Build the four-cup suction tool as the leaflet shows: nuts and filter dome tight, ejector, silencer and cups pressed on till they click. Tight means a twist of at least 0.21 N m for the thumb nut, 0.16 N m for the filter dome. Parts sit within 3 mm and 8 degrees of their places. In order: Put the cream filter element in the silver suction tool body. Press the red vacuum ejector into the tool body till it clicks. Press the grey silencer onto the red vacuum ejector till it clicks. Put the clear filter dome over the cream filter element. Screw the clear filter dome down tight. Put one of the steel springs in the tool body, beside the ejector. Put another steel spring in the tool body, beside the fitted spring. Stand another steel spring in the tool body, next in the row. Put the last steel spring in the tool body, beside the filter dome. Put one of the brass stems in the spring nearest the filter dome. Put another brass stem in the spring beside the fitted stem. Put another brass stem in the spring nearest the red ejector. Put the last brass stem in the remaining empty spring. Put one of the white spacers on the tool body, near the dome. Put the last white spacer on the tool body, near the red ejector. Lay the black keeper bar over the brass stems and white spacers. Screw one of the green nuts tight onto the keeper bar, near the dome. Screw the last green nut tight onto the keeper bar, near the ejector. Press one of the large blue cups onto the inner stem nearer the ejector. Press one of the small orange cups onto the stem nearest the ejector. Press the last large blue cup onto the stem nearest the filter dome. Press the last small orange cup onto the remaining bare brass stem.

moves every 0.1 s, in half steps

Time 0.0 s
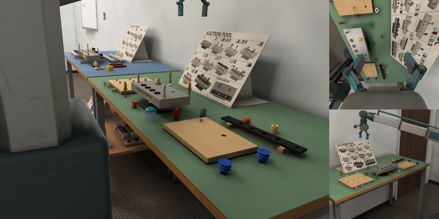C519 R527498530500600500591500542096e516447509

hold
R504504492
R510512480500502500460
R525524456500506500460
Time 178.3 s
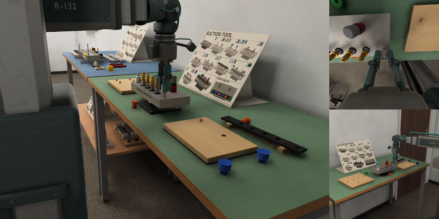C519 R501552457501600500545500411019e484495439

R500512500
R500512500
R500512500
R500512500
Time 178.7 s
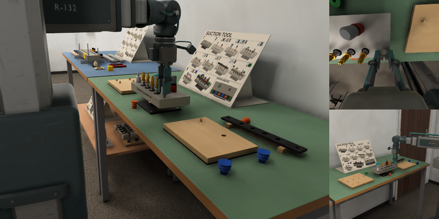C519 R501554457501600500545500411019e484497439

R500514500
R500512500
R500510500
R500506500
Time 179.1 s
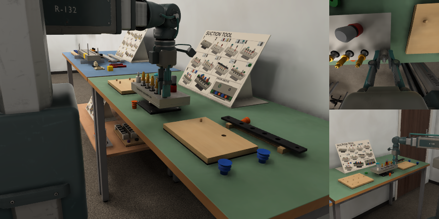C519 R501556457501600500545500411019e484499439

R500504500
hold
hold
R500500500
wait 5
R500500500500500500510
R500500500500500500509
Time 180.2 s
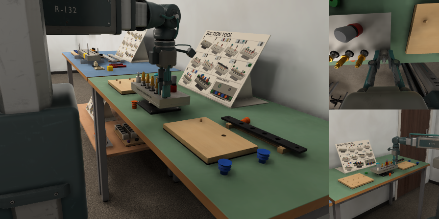C519 R501556457501600500545500411019e484499439

hold
hold
hold
hold
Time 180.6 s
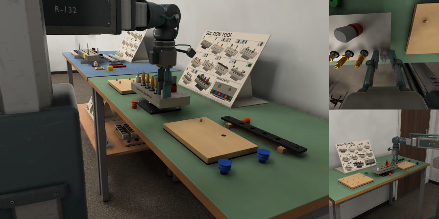C519 R501556457501600500545500410028e484499439

R500492500
R500478500
R504454498500508500500
R508428494500520500500
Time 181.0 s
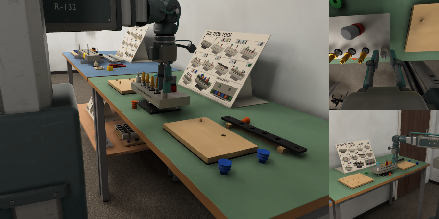C519 R501551457501600500542500409028e484496439

R521414489500532500520
R537414480500540500500
R557428470500544500500
R571448462500546500500
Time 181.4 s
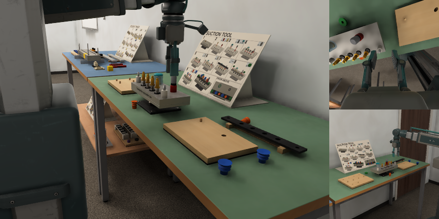C519 R508537454501600500520500402046e489484436

R579470457500546500500
R583488455500544500500
R583502455500544500500
R583512455500544500500
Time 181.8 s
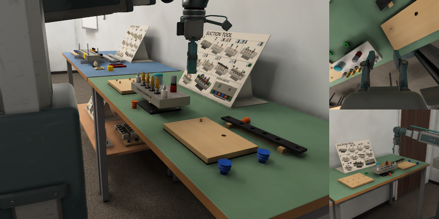C519 R522535446500600500493501400048e501481431

R581520456500544500500
R579524457500544500500
R576530458500544500500
R575534461498544501500
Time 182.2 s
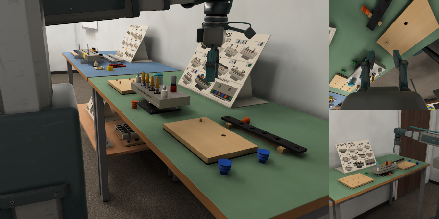C519 R536539438500600501466501406048e514484425

R575536461497544499500
R575540461499544498500
R574544459499544498500
R575548461500544500500
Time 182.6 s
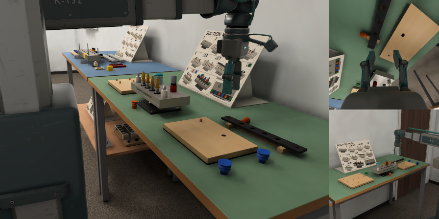C519 R548546432500600500445500417048e526490420

R575554461500544500500
R575558461500544500500
R566562462500542500500
R560564467500540500500
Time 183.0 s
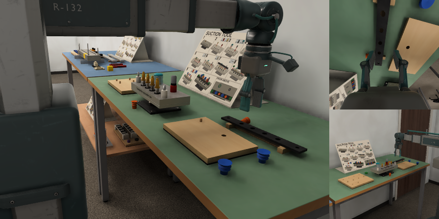C519 R562557424499600500423500437048e538498415

R544560475500532500500
R528548484499522498500
R512530493
R504514498499504498500
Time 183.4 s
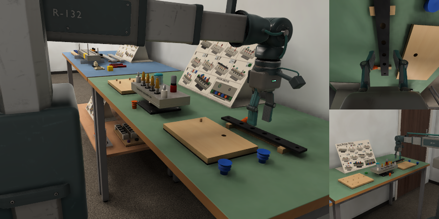C519 R567565422500600500415500447048e544506412

hold
R500502500
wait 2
R502508499
R502516499
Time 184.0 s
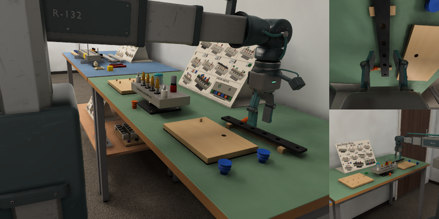C519 R567565422500600500415500447048e544507412

R502528499
R502536499
R502534499
R500526500
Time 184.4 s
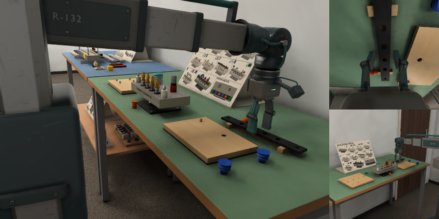C519 R567571422500600500415500447048e544512412

hold
hold
hold
R500500500500500500474
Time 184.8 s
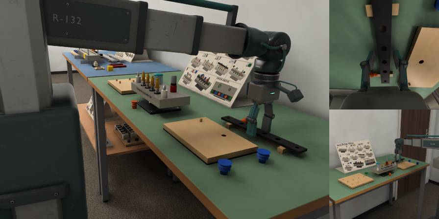C519 R567573422500600500415500447048e544513412

hold
hold
hold
hold
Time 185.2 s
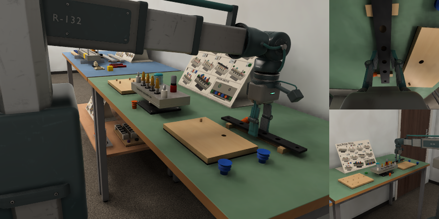C519 R567573422500600500415500447031e544513412

hold
R501492502
R501478502
R492452507500502500500
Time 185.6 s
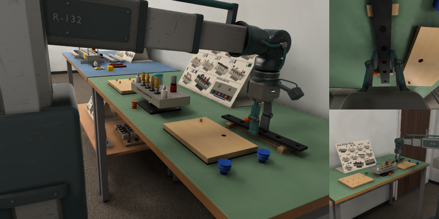C519 R567571422500600500415500447031e544512412

R477424518
R455408533
R437406547500502500500
R422416558
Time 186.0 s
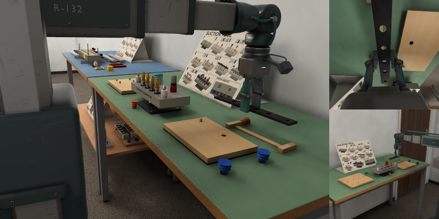C519 R559555428500600500414500448031e538500416

R413428566501504502500
R408438570
R405444574501504502500
R404452576
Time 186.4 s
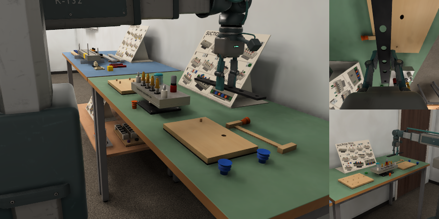C519 R545545439500600500414500450031e524490426

R402458577500504500500
R400464578
R398466579500504500500
R396472579
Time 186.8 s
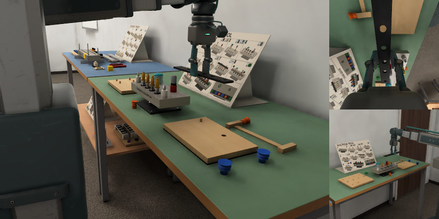C519 R528538453501600500412500452031e508484437

R397476581
R397482581501502502500
R397488581501504502500
R397496581
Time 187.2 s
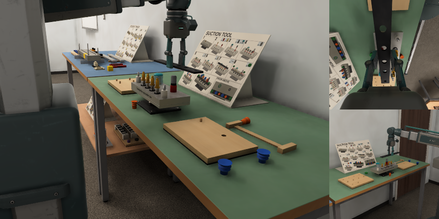C519 R507535469500600499411500454031e493481449

R395504582
R403518574503502501500
R416534565
R439542547501502502500
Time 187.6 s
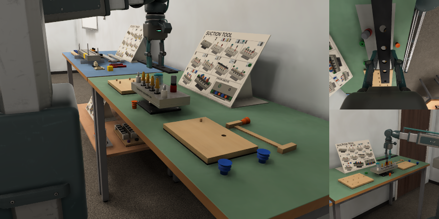C519 R491539481500600500411500455031e479483459

R464540528501502502500
R486528512
R495516504
hold
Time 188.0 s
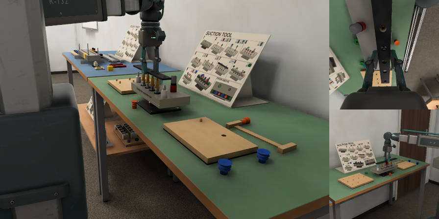C519 R488543484500600500411500455031e475488462

R500500500
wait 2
R500504500499500498500
R500510500501500497500
R500516500
R500522500
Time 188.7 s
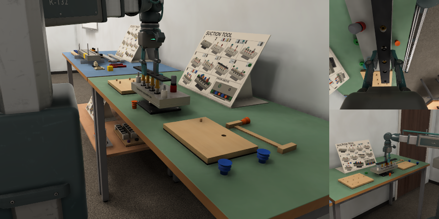C519 R488545484501600501411501455031e475490462

R500526500
R500528500
R500526500
R500524500
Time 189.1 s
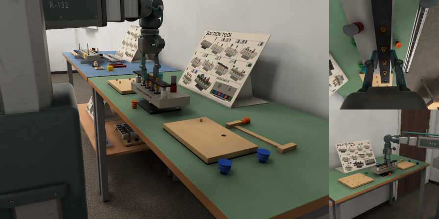C519 R488549484501600501411501455031e475494462

R500520500
R500514500
R500508500
hold
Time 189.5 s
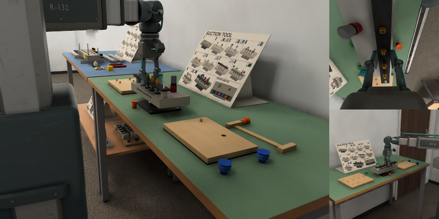C519 R488553484501600501411501455031e474496462

hold
R500502500500500500510
R500502500500500500509
hold
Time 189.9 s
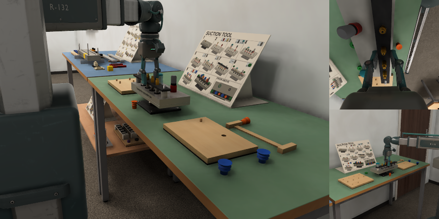C519 R488553484501600500411501455036e474496462

hold
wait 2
R500494500500498500500
R500482500500492500500
R501464502500472500500
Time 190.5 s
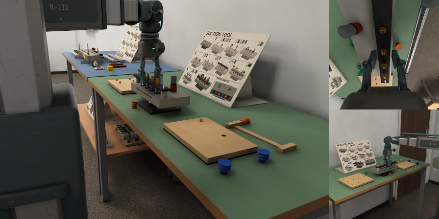C519 R488552484501600501411501454040e474495462

R503444507500442500500
R507430517500412500505
R510426529500394500500
R513432542497384499500
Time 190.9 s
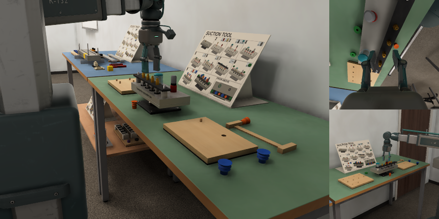C519 R488541486501600501440501420045e476486464

R516440554497380499500
R519452561497378499500
R520464565500378500500
R522478569500380500500
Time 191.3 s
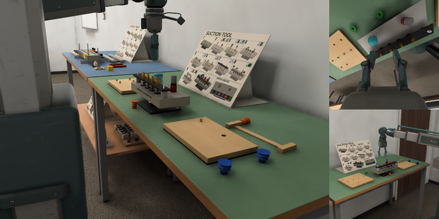C519 R492531496501600500509500400045e479478475

R523488571500380500500
R521498573500380500500
R523508571500378500500
R522518569500378500500
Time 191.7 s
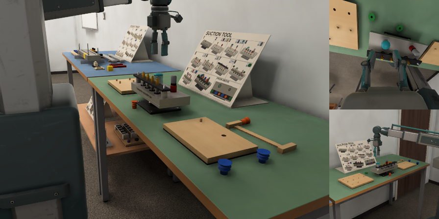C519 R495530509500600501574500432045e483477487

R521526567500378500500
R520534563500380500500
R518544560499380498500
R516552554499378498500
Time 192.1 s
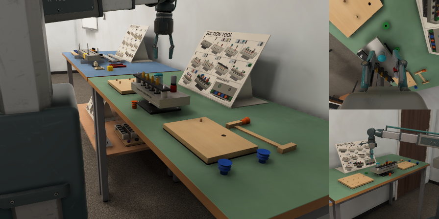C519 R499536520500600500600500499045e488482498

R515558548500378500500
R512566540500378500500
R510570535500380500500
R507578527500380500500
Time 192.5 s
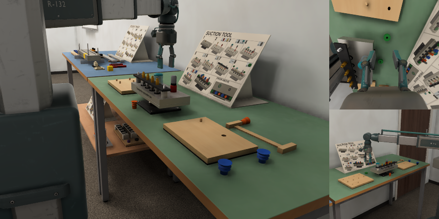C519 R501547528500600500574500567045e490491506

R507582521500382500500
R505580513500394500500
R503574507502416499500
R502562504502444499500
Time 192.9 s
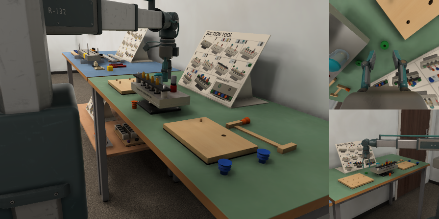C519 R502561531500600500519500598045e491503509

R501550502
R500532500500490500500
R500518500
hold
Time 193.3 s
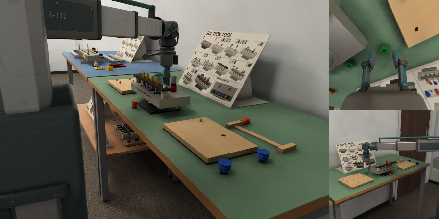C519 R502568531500600500507500600045e491510509

hold
hold
R499506498
R497512499
R497524499
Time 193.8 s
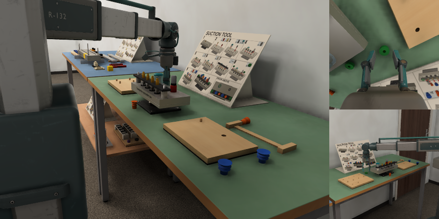C519 R502569531500600500507500600045e491511509

R498530501
R500528500
R500522500
hold
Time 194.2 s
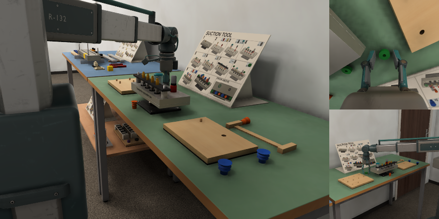C519 R502574531500600500507500600045e491515509

hold
hold
R500500500500500500472
hold
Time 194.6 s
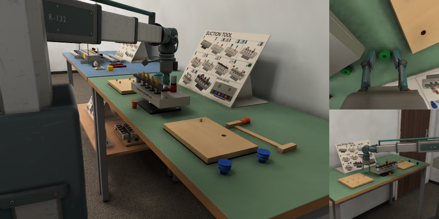C519 R502575531500600500507500600045e491515509

hold
hold
hold
hold
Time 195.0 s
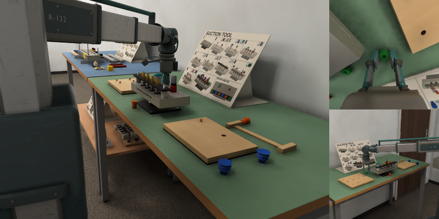C519 R502575531500600500507500600028e491515509

R500492500
R500478500
R499452498500498500500
R493422494500492500500
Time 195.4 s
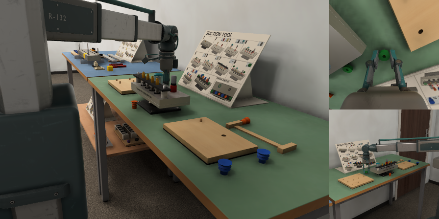C519 R502571531500600500507500600028e491512509

R481400486500486500500
R463390474500480500500
R447396459500476500500
R431408448500472500500
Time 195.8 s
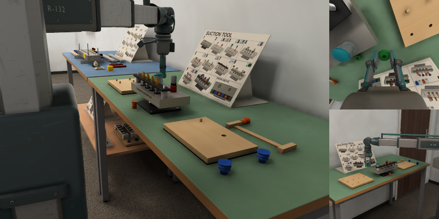C519 R498555528500600500498500600028e486496504

R419422440500472500500
R410436433498472501500
R414460434498476501500
R424488441499478503500
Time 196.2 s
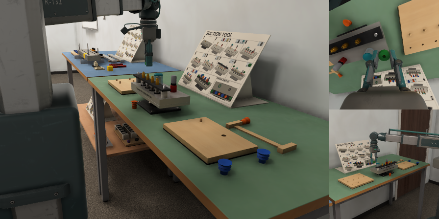C519 R484542517501600500481500598028e472486493

R444512458501484502500
R467524477500490500500
R485524491500494500500
hold
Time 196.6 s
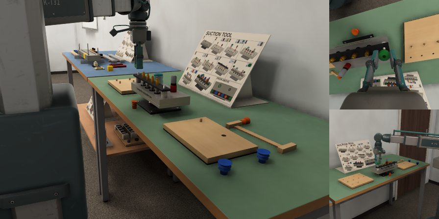C519 R474544510500600500472500596028e465488487

hold
hold
hold
R499506498
R497510499
